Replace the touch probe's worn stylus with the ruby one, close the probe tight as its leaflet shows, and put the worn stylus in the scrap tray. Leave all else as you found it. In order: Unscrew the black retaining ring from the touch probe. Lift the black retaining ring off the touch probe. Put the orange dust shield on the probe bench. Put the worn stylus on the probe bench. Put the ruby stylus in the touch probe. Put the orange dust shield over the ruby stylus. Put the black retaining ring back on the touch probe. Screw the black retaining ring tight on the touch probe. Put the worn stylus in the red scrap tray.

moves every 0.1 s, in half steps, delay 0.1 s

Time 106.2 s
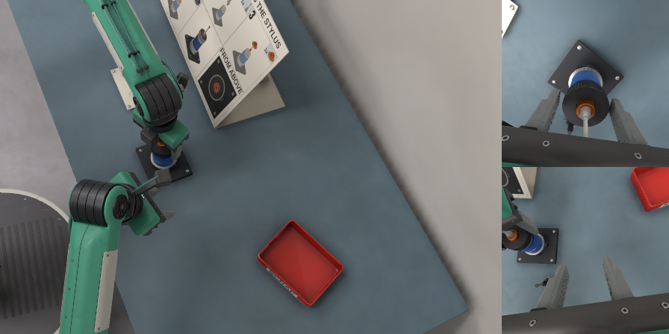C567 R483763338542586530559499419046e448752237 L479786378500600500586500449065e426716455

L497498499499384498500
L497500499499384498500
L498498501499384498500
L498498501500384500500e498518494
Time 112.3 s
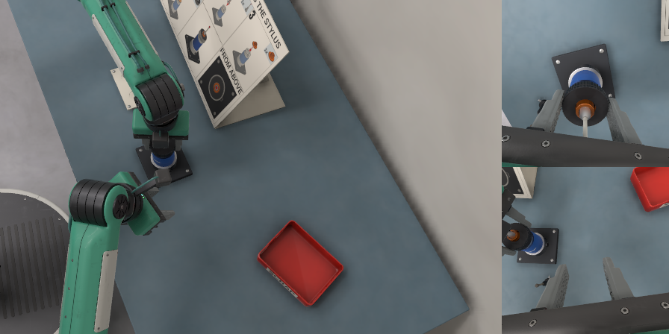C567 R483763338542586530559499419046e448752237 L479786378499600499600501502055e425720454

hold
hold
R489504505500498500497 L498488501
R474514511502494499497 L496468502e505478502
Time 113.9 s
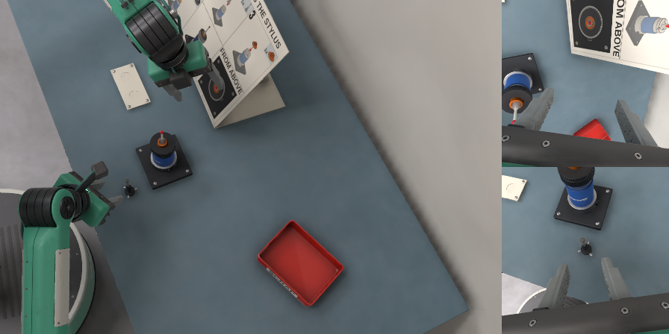C567 R455783350536582544578499437043e435764237 L499756399542591499590458515081e415706471

L513484516500498489500
hold
hold
hold
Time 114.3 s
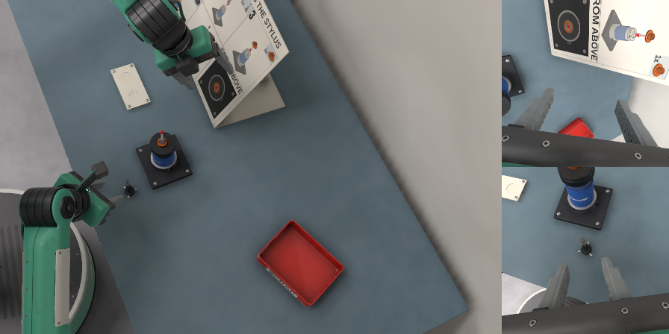C567 R455783350536582544578500437043e435764237 L503752403550587499585451517081e413705473

hold
hold
L497500499
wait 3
R509512516
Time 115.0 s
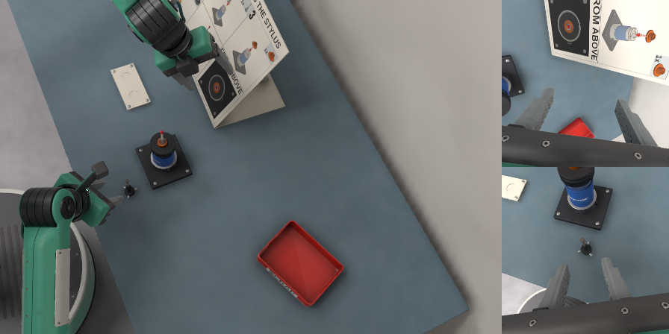C567 R455783350536582544578500437043e435764237 L503753403550587500585451517081e413705473

R522528532
R531552541
R529568538
R518564527
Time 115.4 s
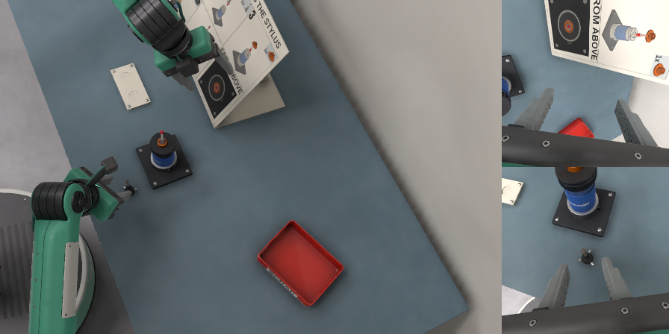C567 R459789355536582544578500437043e435766242 L503753403550587500585451517081e413705473

R509550516
R503532507
R502518504
R500506500
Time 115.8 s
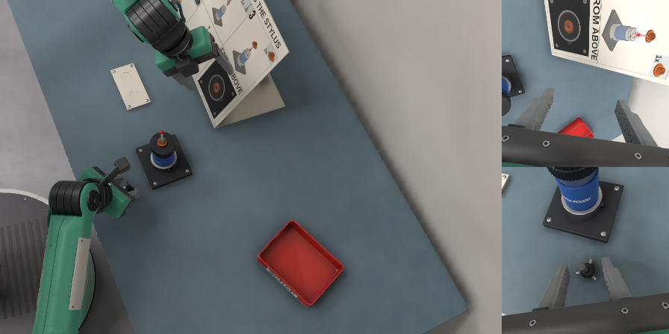C567 R463800360536582544578500437043e433769245 L503753403550587500585451517081e413705473

hold
hold
hold
R498500501500500500464
hold
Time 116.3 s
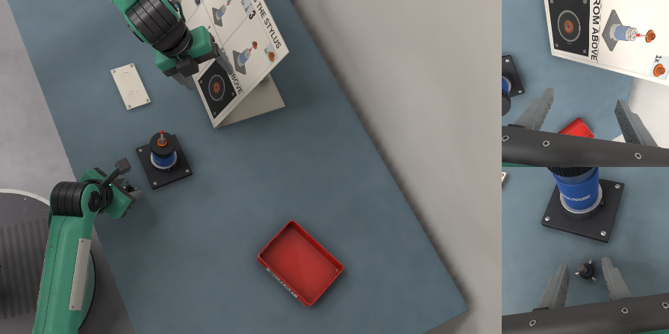C567 R463801360536582544578500437043e433770245 L503753403550587500585451517081e413705473

hold
hold
hold
hold
R503488497499500498504
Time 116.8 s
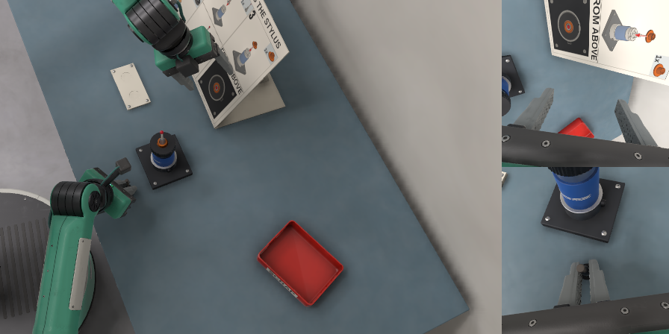C567 R463802360536582544578500437011e433770245 L503753403550587500585451517081e413705473

R508474494499502498500
R529466487502506499500
R557466476502510499500e525474487
R583470465502514499500e529468481
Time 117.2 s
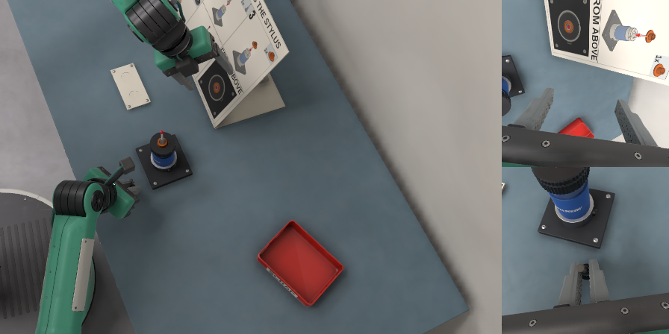C567 R467797358537582543576500435011e434768244 L503753403550587500585451517081e413705473

R596476461501516497500
R599482458501516497500
R599482458501516497500
R599484458501516497500
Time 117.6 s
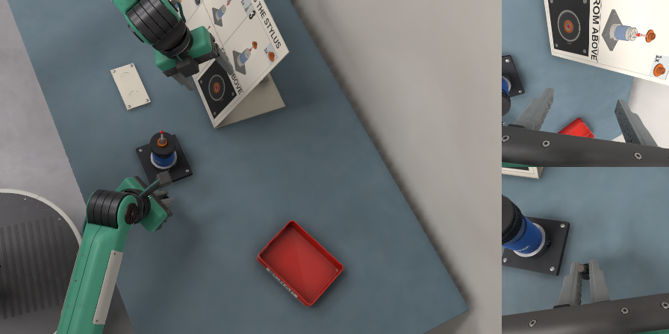C567 R487792350543581540568499427011e439762240 L503753403550587500585451517081e413705473

R600486460501516497500
R599490458501518497500
R601490457501518497500
R599492458501516497500
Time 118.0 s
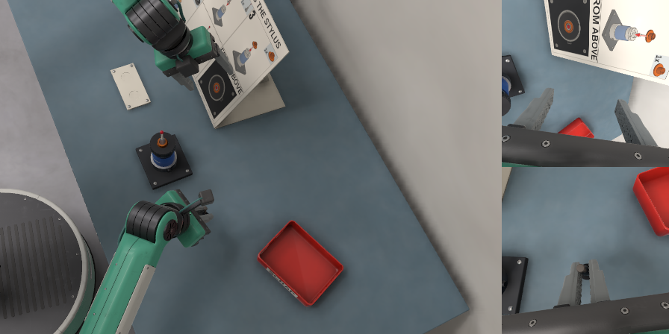C567 R508790341548580535559500419011e443758238 L503753403550587500585451517081e413705473

R599490458500516496500
R598494458501516497500
R599494458501518497500
R599496458501518497500
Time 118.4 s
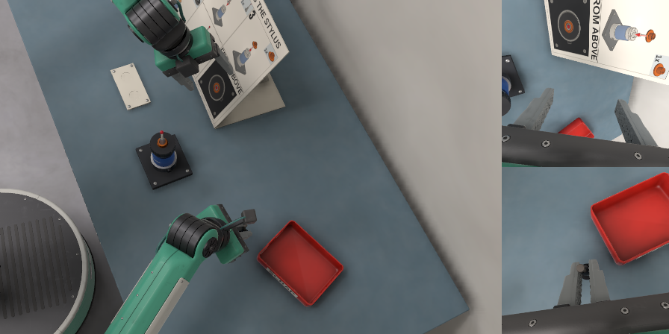C567 R530789332553579530549500413011e447755240 L503753403550587500585451517081e413705473

R599496458500516496500
R594498460500514496500
R581498466499514498500
R563500473499512498500
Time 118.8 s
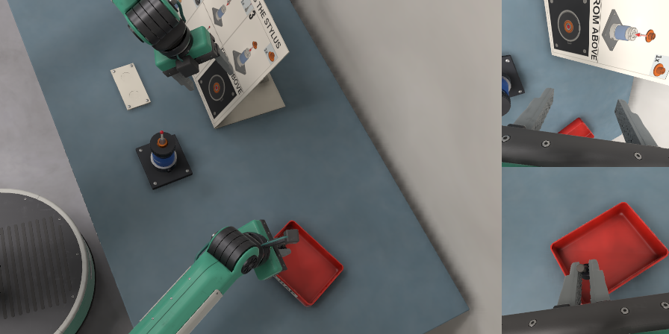C567 R550789324557578524539500408011e452752244 L503753403550587500585451517081e413705473

R540500483499508498500
R521498489
hold
hold
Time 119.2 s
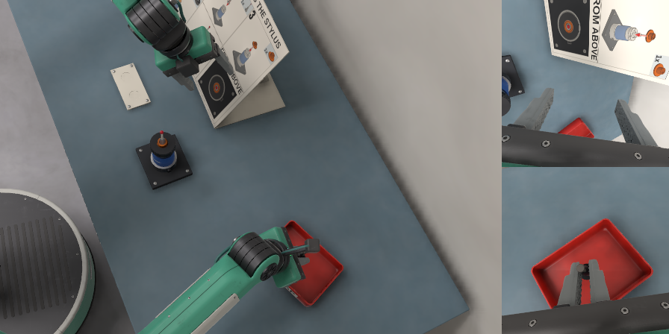C567 R559789320559578521535499406011e455750248 L503753403550587500585451517081e413705473

hold
hold
R498518501
R498536501
R496542502
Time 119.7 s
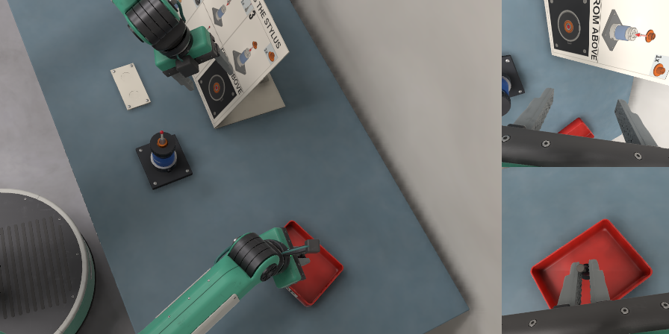C567 R559790320559578521535499406011e455751248 L503753403550587500585451517081e413705473

R496536502
R496526502
R497516499
R497508499
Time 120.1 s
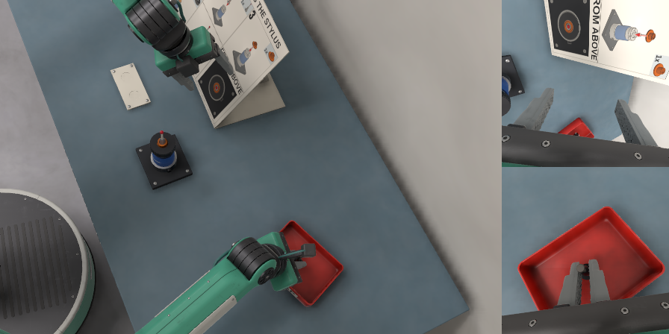C567 R559799320559578521535499406011e453753250 L503753403550587500585451517081e413705473

R497506499
R498504501
R498504501500500500529
hold
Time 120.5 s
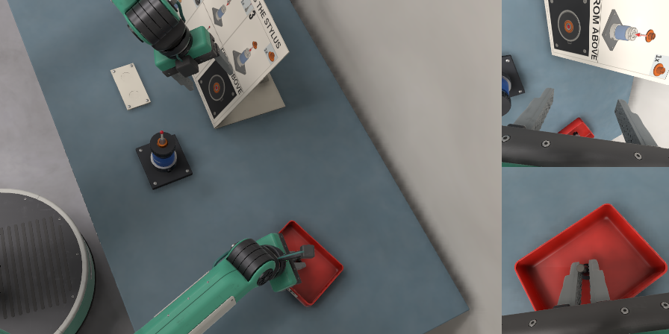C567 R559800320559578521535499406011e453754250 L503752403550587500585451517081e413705473

R498502501
hold
hold
hold
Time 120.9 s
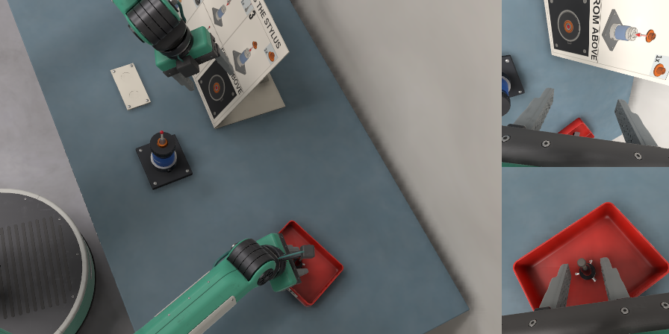C567 R559801320559578521535499406040e453754250 L503753403550587500586451517081e413705473

hold
hold
hold
R485482495
R475466491
